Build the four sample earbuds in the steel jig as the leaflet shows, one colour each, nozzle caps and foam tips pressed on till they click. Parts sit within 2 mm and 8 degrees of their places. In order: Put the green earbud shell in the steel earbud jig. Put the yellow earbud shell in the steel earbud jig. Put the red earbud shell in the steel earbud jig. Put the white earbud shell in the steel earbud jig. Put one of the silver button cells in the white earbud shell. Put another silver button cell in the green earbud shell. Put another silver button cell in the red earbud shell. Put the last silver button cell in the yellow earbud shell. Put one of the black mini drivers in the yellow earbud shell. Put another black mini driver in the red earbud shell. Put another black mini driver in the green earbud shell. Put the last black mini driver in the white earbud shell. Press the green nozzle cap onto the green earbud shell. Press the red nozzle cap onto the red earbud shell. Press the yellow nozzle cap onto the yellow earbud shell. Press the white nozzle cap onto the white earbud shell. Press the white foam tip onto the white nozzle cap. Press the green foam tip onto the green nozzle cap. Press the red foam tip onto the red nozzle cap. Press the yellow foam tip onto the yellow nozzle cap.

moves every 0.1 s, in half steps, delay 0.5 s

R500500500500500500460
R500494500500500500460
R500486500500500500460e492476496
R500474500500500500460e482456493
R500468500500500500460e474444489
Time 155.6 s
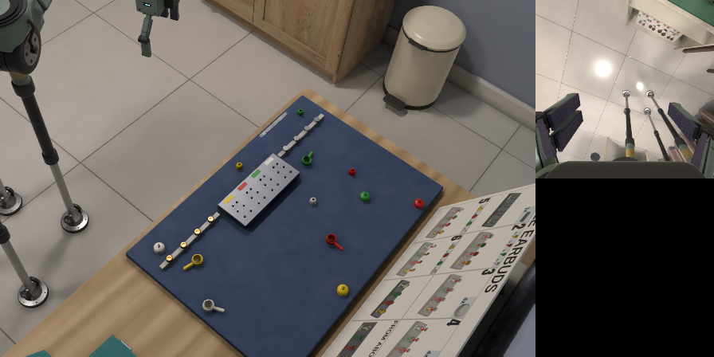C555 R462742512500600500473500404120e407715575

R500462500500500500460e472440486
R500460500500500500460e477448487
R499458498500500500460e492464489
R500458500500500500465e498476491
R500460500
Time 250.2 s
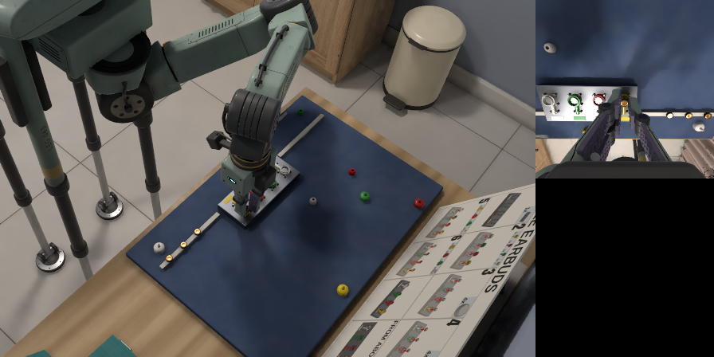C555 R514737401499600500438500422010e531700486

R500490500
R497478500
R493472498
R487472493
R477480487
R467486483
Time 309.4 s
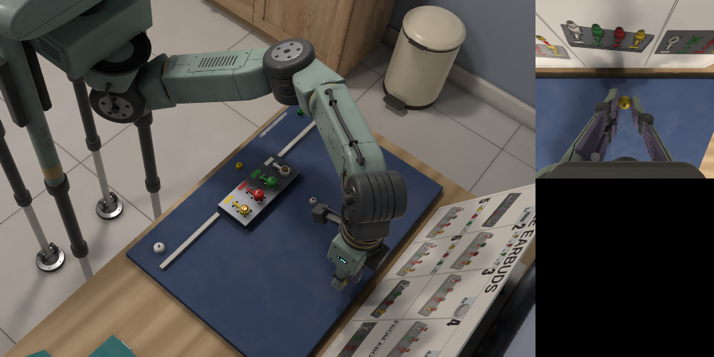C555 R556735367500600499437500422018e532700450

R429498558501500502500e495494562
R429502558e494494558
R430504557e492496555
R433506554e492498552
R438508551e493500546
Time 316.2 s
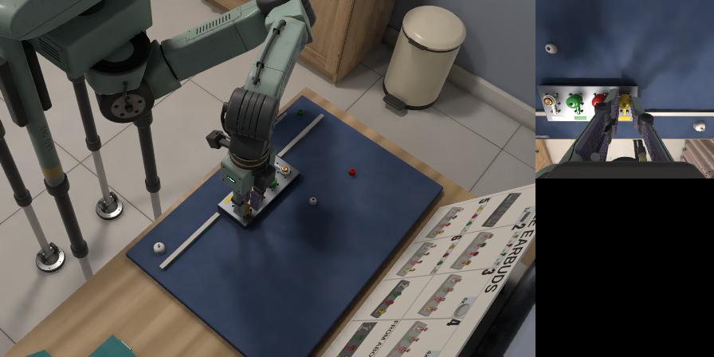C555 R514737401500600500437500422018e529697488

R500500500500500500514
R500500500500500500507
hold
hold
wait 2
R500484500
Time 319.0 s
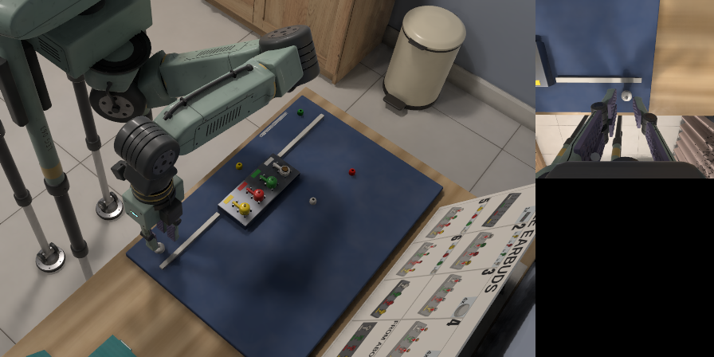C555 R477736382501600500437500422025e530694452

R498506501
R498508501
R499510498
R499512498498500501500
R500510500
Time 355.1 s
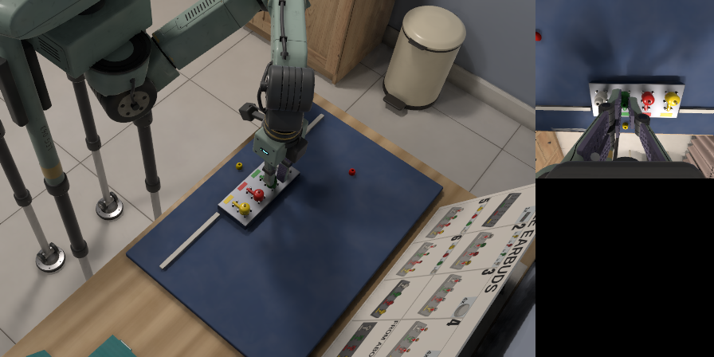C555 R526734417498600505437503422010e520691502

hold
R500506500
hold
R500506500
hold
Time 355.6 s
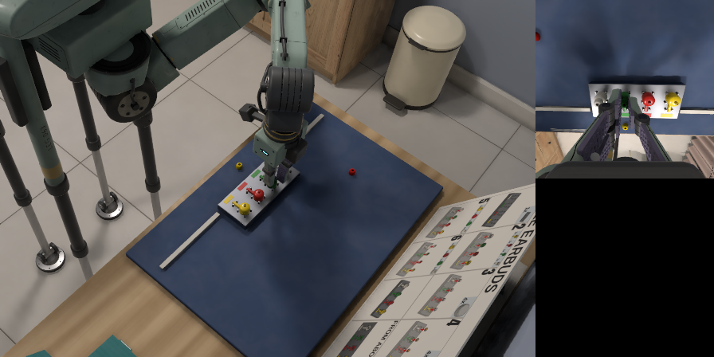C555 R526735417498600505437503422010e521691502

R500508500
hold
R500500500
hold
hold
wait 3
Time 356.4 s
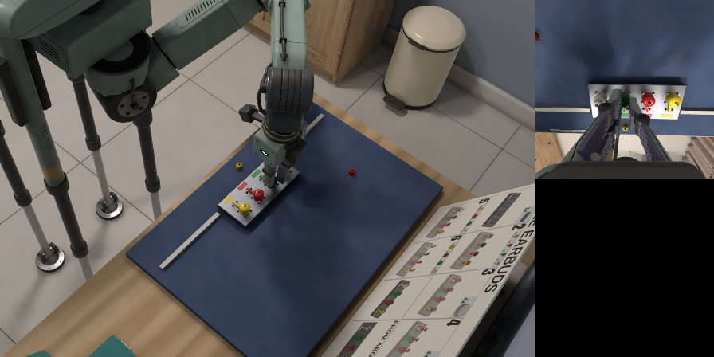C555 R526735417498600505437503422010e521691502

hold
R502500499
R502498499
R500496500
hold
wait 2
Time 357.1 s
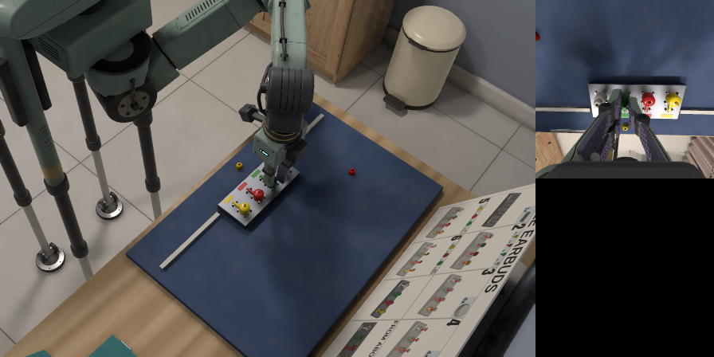C555 R526735417498600505437503422010e521691502

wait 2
R500502500
hold
R500504500
hold
R500502500
hold
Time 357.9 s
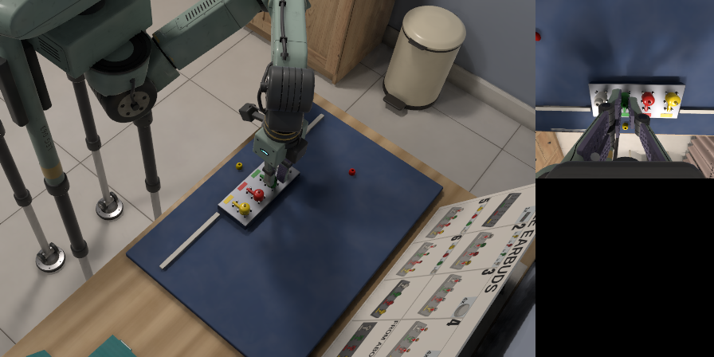C555 R526734417498600505437503422010e521691502

hold
R500502500500500500510
hold
hold
hold
hold
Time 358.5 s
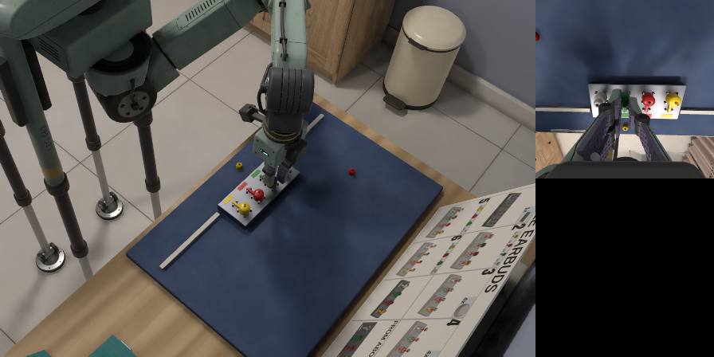C555 R526735417498600505437503422010e521692502

hold
R500484500
R503470500
R510462503499500498500
R518464506497500500500
R534468511497500500500e494494505
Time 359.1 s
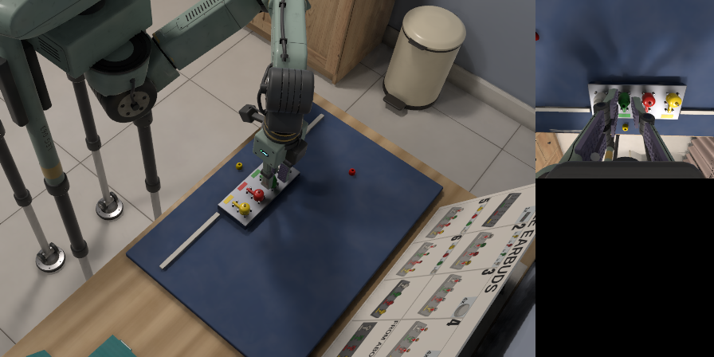C555 R526735417498600505437503422020e521692502

R551474516
R569484520499500498500
R580494524
R586506527499500498500e506518508
R588514528498500497500e508520507
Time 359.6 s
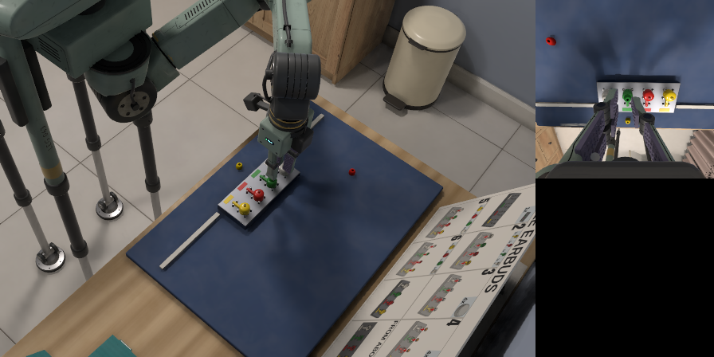C555 R529728417498600504437502422020e520690501

R586522529e509524508
R579528527499500498500e509526505
R564534521499500498500e509526505
R552542518499500498500e509526508
R534544511498500497500
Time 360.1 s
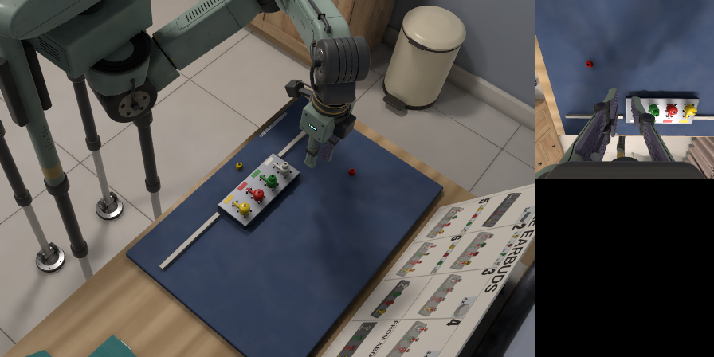C555 R548725423499600502437501422020e521693503

R521544507
R507526502
hold
R500500500
hold
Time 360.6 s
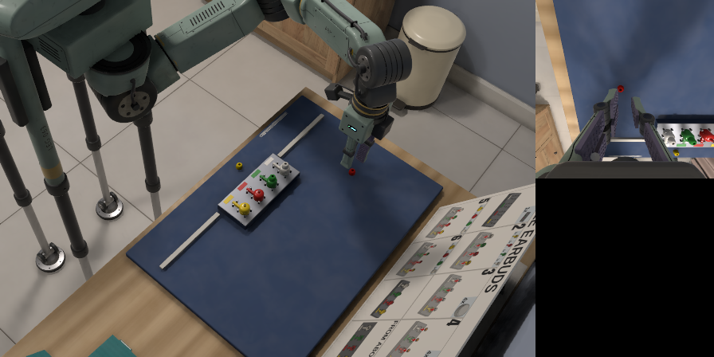C555 R565734429499600501437500422020e524699504

hold
R500502500
R500506497
R500508497
R499510496
R499510498
R499510498
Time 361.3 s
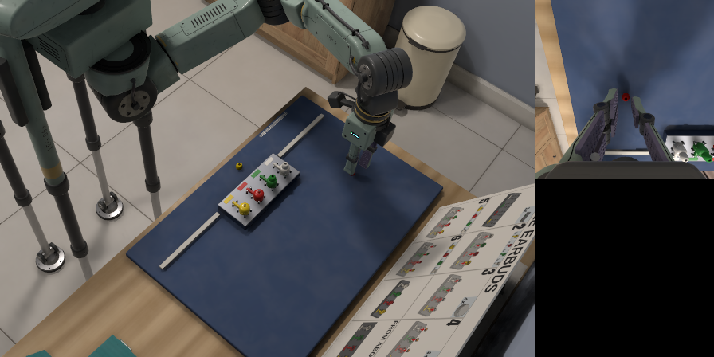C555 R567739430500600500437500422020e524703506

R500510500
R500510500
R500508500
R500506500
R500504500
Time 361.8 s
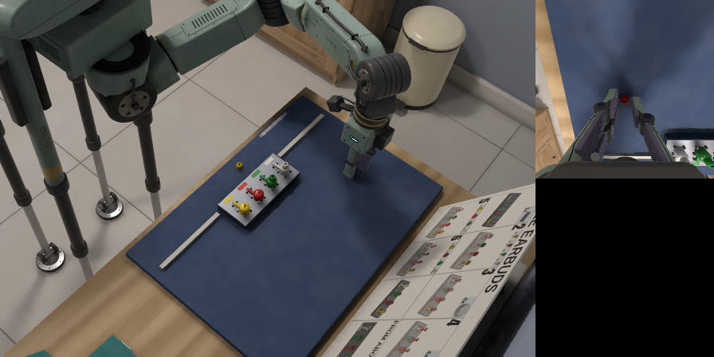C555 R567741429500600500437500422020e525704505

hold
hold
hold
R500500500500500500488
hold
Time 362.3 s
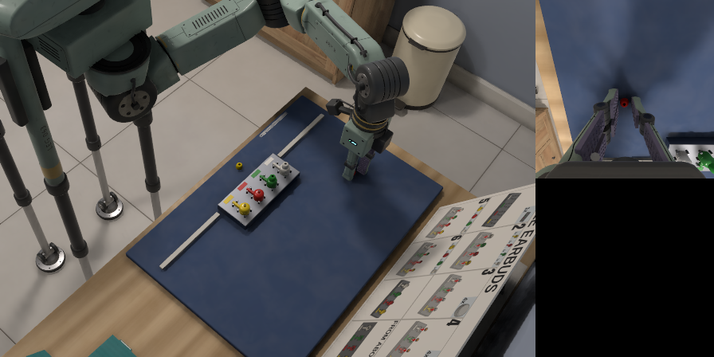C555 R567743429500600500437500422020e525705506

hold
hold
hold
hold
R500500500500500500497
hold
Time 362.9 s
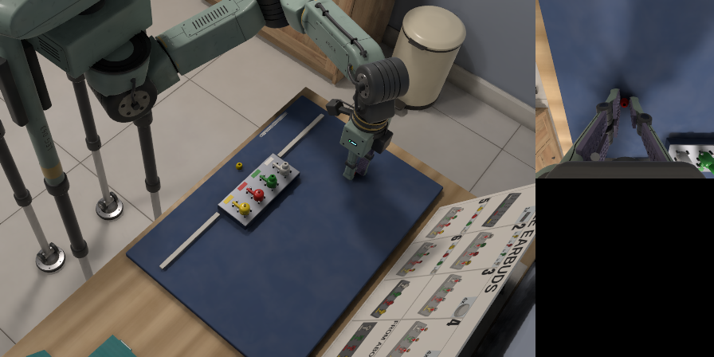C555 R567743429500600500437500422011e525705506

hold
hold
hold
R500484500
R499468498e495480494
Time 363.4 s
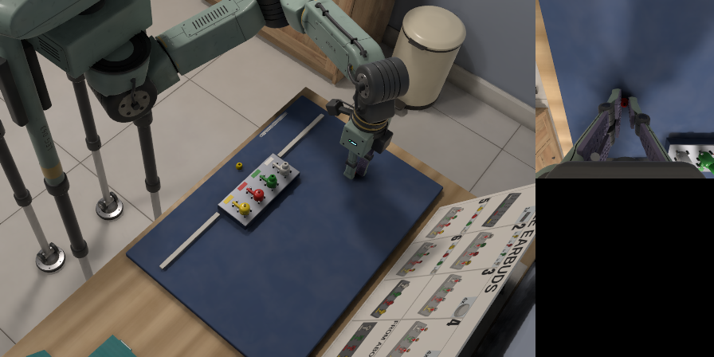C555 R567743429500600500437500422010e525705506

R496456498e494474492
R489454496e494474492
R477456490e494476492
R463460485e492478493
R444466477e491478495
R432474472e492478496
R424484468e492480496
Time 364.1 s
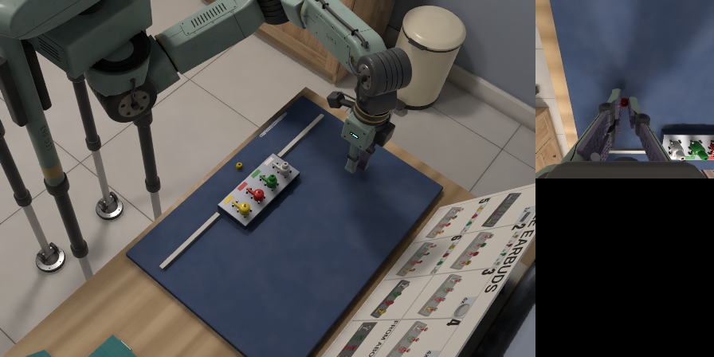C555 R566736429500600500437500422010e524702505

R417490465500500503500e494482495
R415498465e494484492
R411500463e496482488
R416504464e497484487
R423506466e499484483
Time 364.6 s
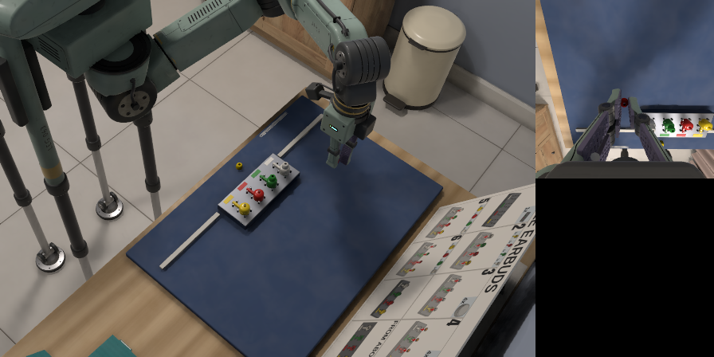C555 R553728424501600500437501422010e522696503

R431510470e506496482
R442512474e521518478
R457516480e524526482
R473518488
R488512494
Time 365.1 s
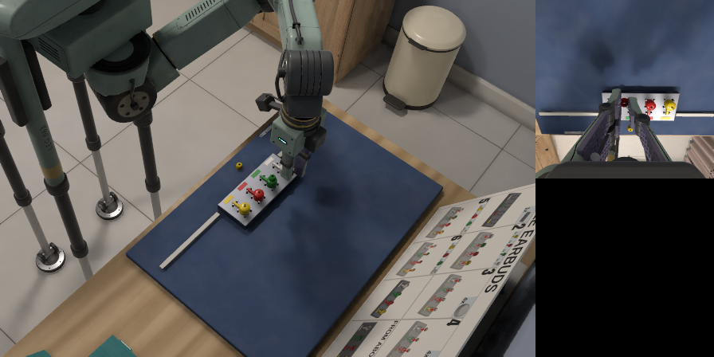C555 R532727414500600500437500422010e521691501

hold
hold
R500500500
hold
R500502500
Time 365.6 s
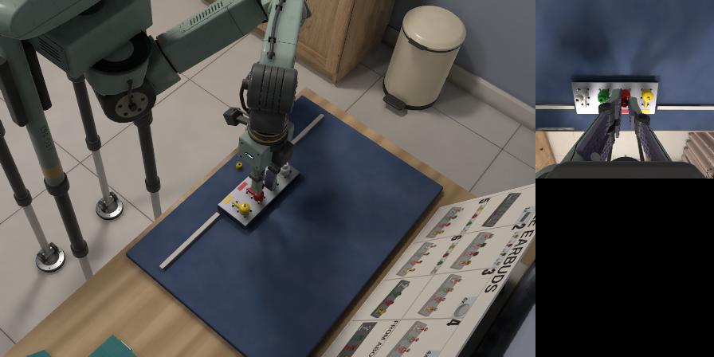C555 R520731409500600500437500422010e524693497

R502504499
R502506499
hold
R500504500
R500504500
hold
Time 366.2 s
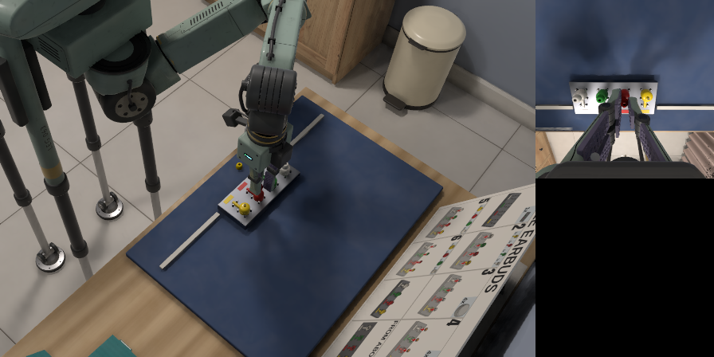C555 R520731409500600500437500422010e524693496

hold
hold
hold
hold
R500502500
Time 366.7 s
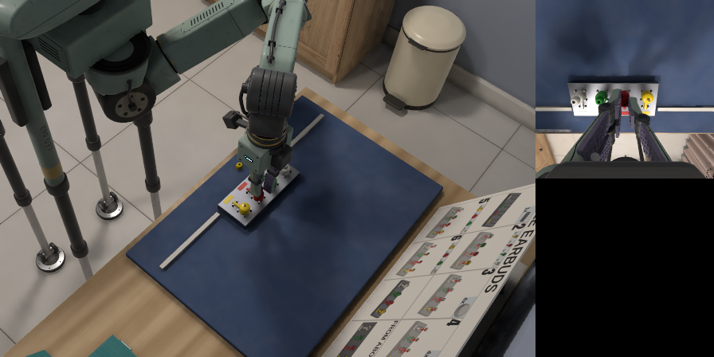C555 R520733409500600500437500422010e525694496

hold
R502502499
R502502499
R500504500
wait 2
R500502500
R500504500
hold
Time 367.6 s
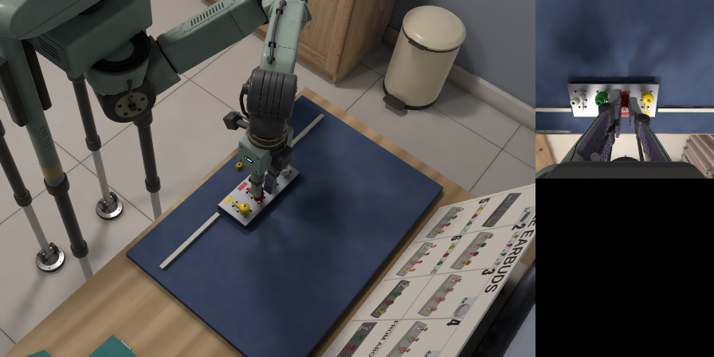C555 R520733409500600500437500422010e525694496

R500504500
R500506500
hold
hold
R500504500
R500506500
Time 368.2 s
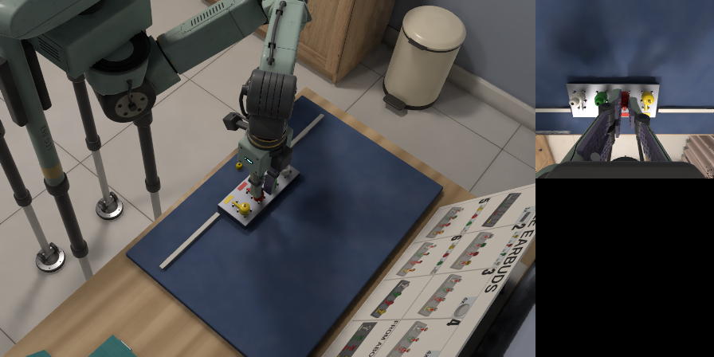C555 R520733409500600500437500422010e525694497

hold
hold
R500504500
R500506500
hold
R500506500
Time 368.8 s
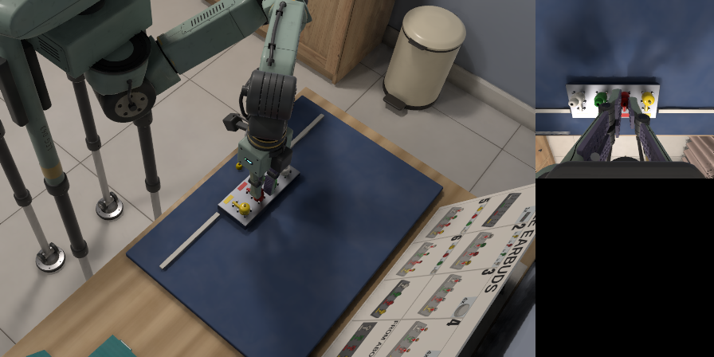C555 R520734409500600500437500422010e525695497

hold
R500506500
hold
hold
hold
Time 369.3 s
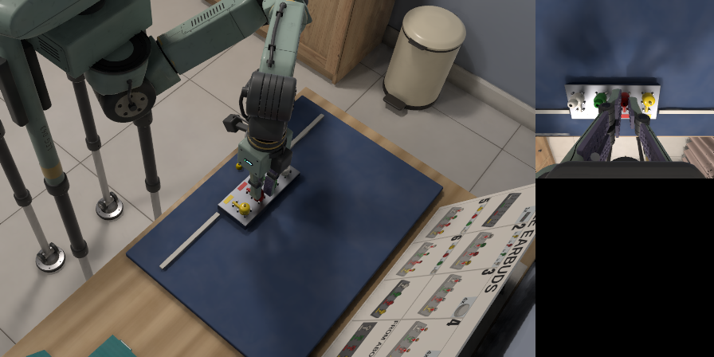C555 R520735409500600500437500422010e525695497

hold
R500504500
R500502500
R500500500
R500498500
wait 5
R500502500
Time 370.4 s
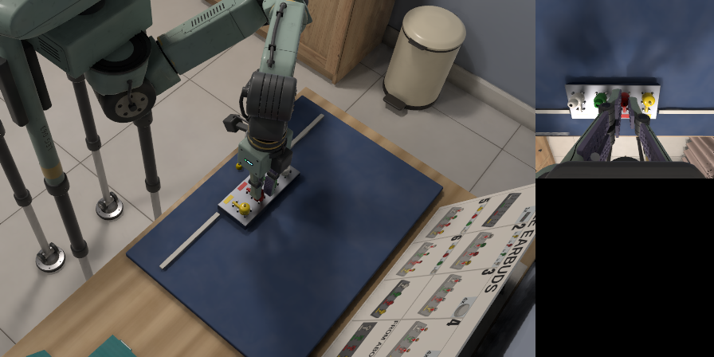C555 R520734409500600500437500422010e525695497

R500504500
hold
R500504500
R500500500
hold
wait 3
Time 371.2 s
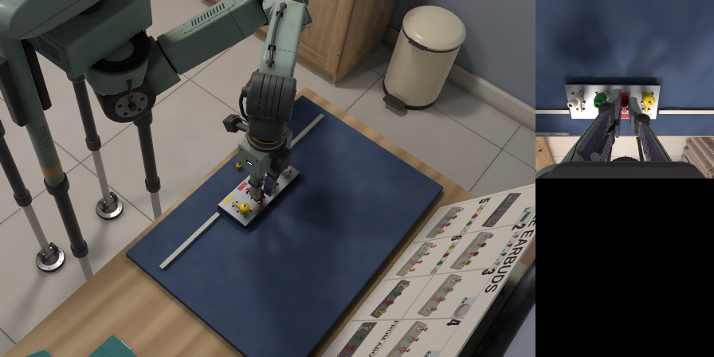C555 R520735409500600500437500422010e525695497

hold
R500500500500500500510
hold
hold
hold
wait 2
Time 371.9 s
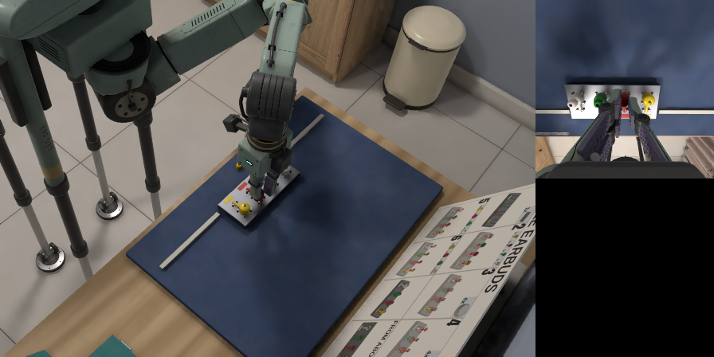C555 R520735409500600500437500422010e525695497

R500488500
R498474501
R496466505
R496466511
R490472523
R484480535
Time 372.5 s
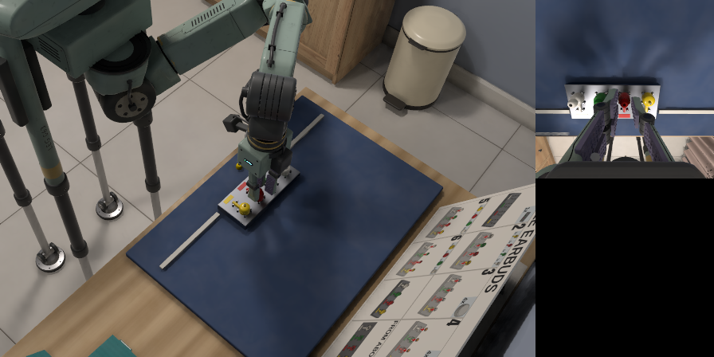C555 R520735409500600500437500422020e525695497

R480492546
R476502551e480508549
R475516552
R475526550
R480536543
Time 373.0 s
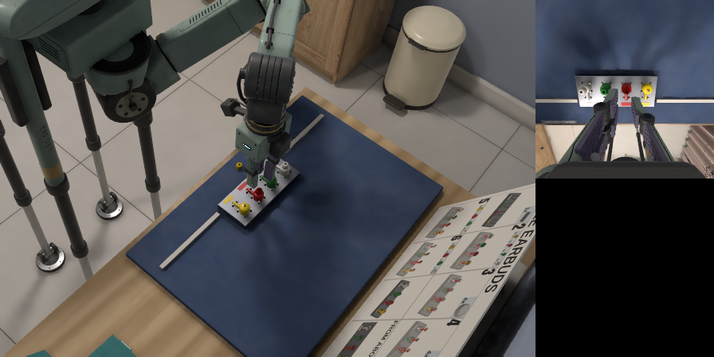C555 R518727412500600500437500422020e524693498

R486540534
R490542520
R496538511
R500524503
hold
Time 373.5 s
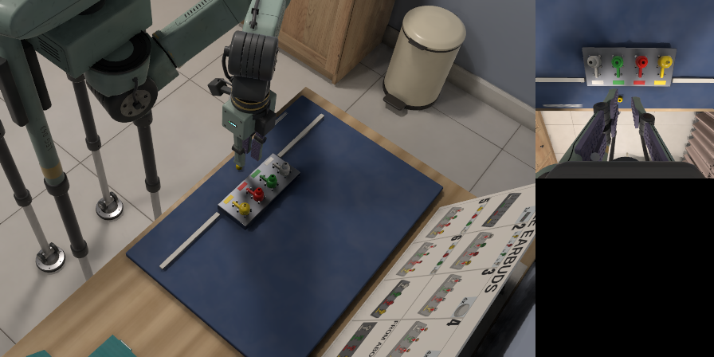C555 R512730425500600499437500422020e519696510

hold
hold
R498500501
R498504501
R498508501
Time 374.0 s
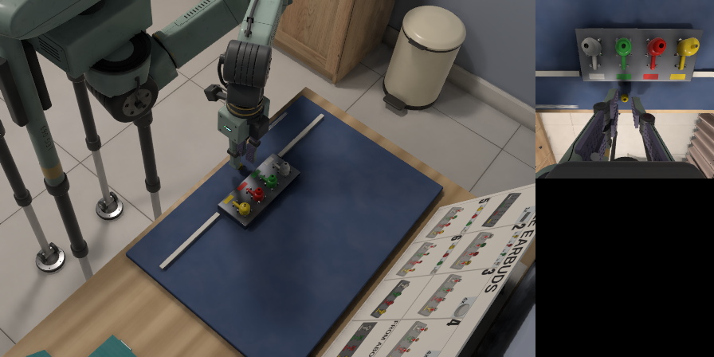C555 R511738429500600500437500422020e518703515

R500510500
R500510500
R498510501
R498510501
R500510500e497496502
R502508499e497496502
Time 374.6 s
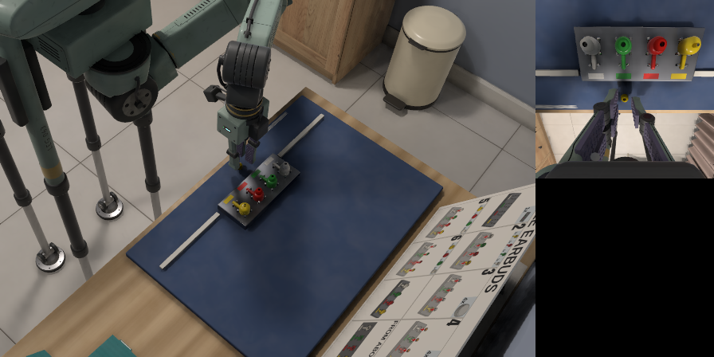C555 R511739429500600500437500422020e518703516

R500508500
hold
R500502500
hold
hold
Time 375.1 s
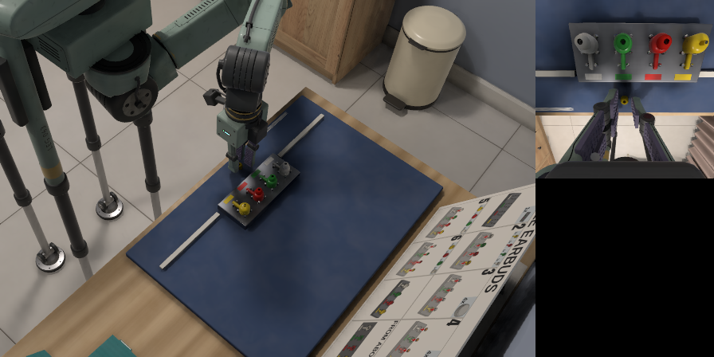C555 R510742429500600500437500422020e518704516

R500500500502500499488
hold
hold
hold
hold
hold
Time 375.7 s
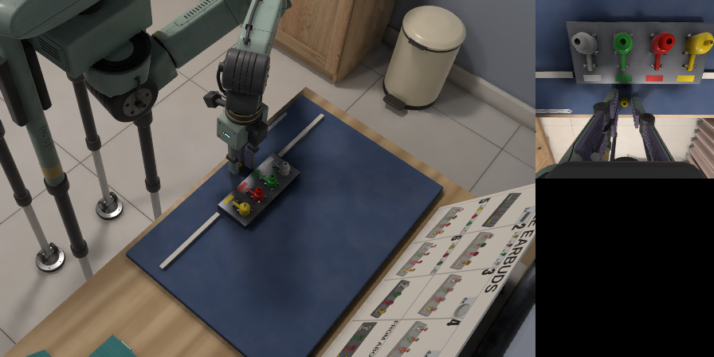C555 R510743429500600500437500422020e518704516

R500500500500500500497
hold
hold
hold
hold
R500484500
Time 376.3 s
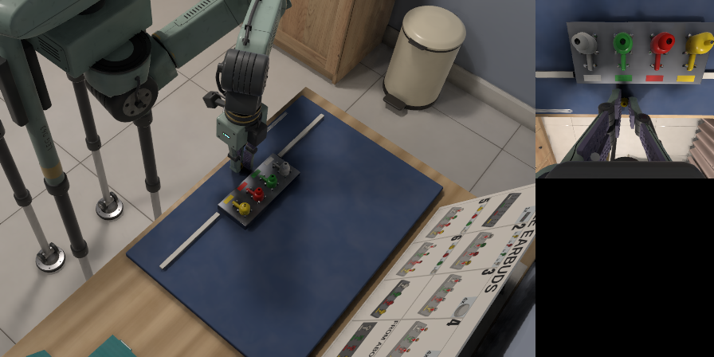C555 R510743429500600501437501422010e518704516

R499466498
R499452496
R500450490
R503450478498500501500
R505456464
R507470447
R508482435e515464441
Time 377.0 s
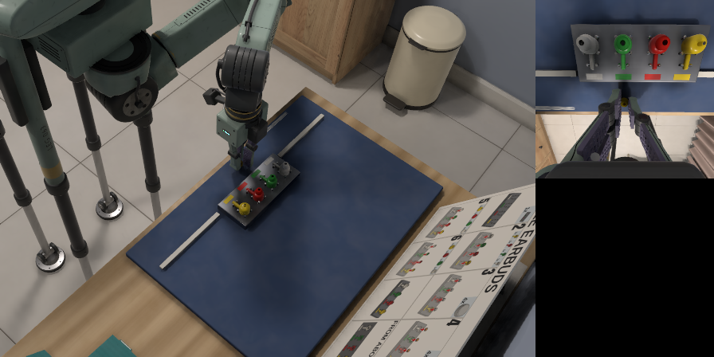C555 R510740429500600501437500422010e518702516

R509492430
R509500430499500498500
R507508434
R506514442e524506446
R505518458e530526454
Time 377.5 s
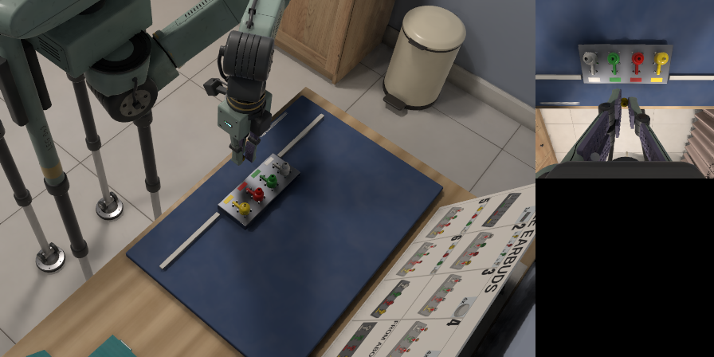C555 R511728422500600500437500422010e520695507

R503520475e524528472
R501514489
hold
hold
hold
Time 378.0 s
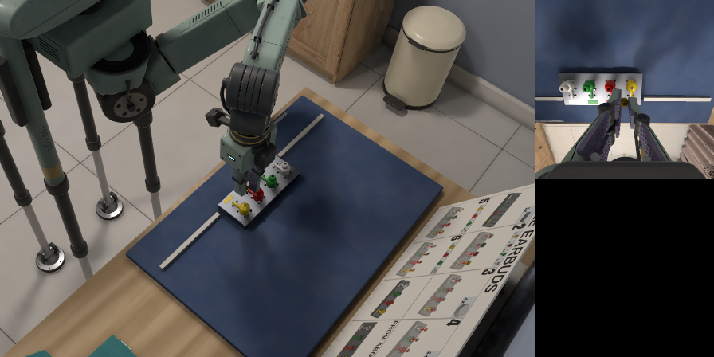C555 R513728405500600500437500422010e525690491

hold
R500502500
hold
R501504502
R501504502
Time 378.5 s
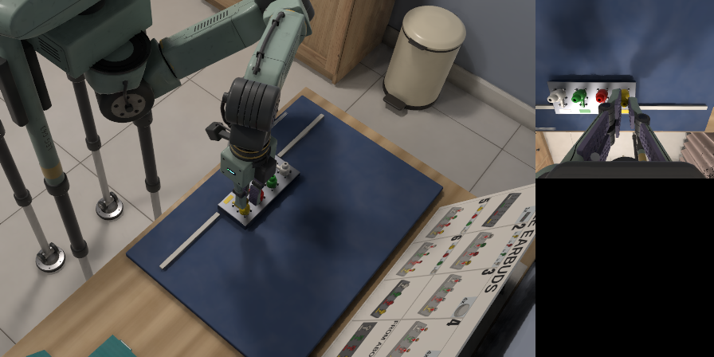C555 R514731401500600500437500422010e528694487

R500504500
hold
hold
hold
hold
R500502500
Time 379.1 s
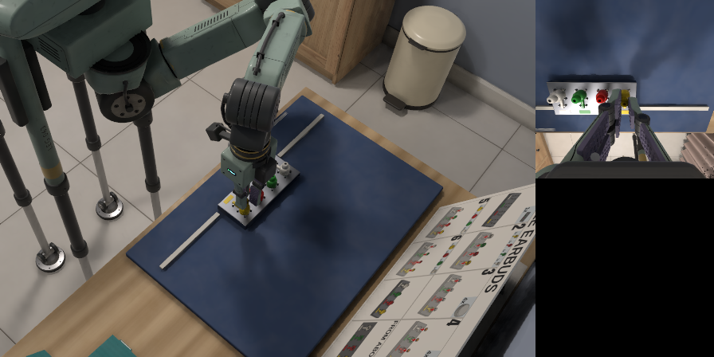C555 R514732401500600500437500422010e528694488

hold
R500502500
R500502500
hold
R500502500
R500502500
R500504500
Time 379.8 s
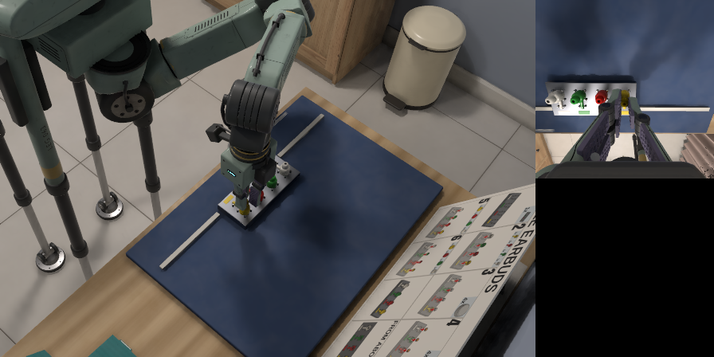C555 R514732401500600500437500422010e528694488

hold
hold
R500502500
R500504500
hold
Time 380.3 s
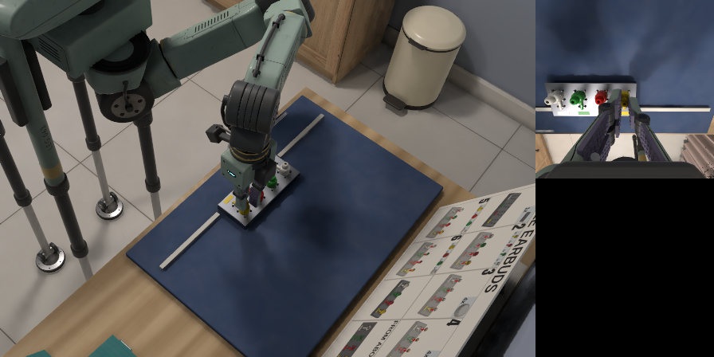C555 R514733401500600500437500422010e528695488

R500504500
R500504500
R500504500
R500504500
R500506500
hold
R500506500
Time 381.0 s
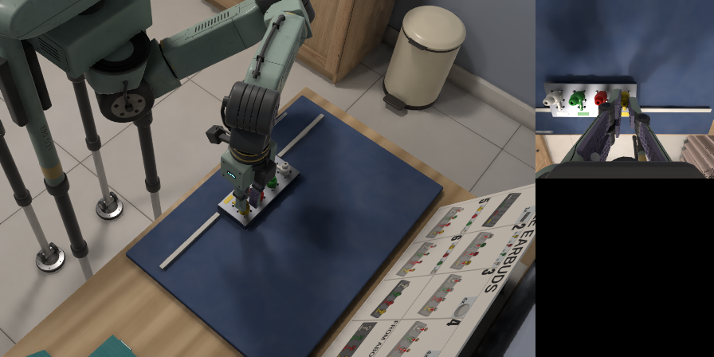C555 R514733401500600500437500422010e528695488

hold
R500504500
R500504500
R500506500
hold
R500506500
